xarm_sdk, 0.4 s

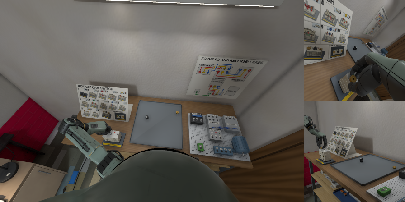R 392 431 111, 0 0 -100, 58 -81 0, 21, tips 19 37 148, 32 77 150, 8 77 149, -14 52 68. Base. Camera 103 16 952, 60 13 -79, 21 -98 0
arm.set_servo_cartesian([391.6, 430.8, 111.1, 179.9, 0.0, 35.5])
arm.set_gripper_position(156)
arm.move_thumb(19.1, 36.7, 148.4)
arm.move_index(31.9, 76.6, 150.1)
arm.move_middle(7.7, 77.2, 149.3)
arm.move_ring(-13.6, 51.8, 67.7)
base.move(0.0, 0.0, 0.0)

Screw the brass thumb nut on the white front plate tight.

arm.set_servo_cartesian([391.7, 430.5, 111.2, 179.9, 0.0, 36.5])
arm.set_gripper_position(223)
arm.move_thumb(19.2, 31.7, 148.2)
arm.move_index(30.6, 80.7, 149.8)
arm.move_middle(7.8, 80.7, 150.3)
arm.move_ring(-13.5, 48.7, 78.1)
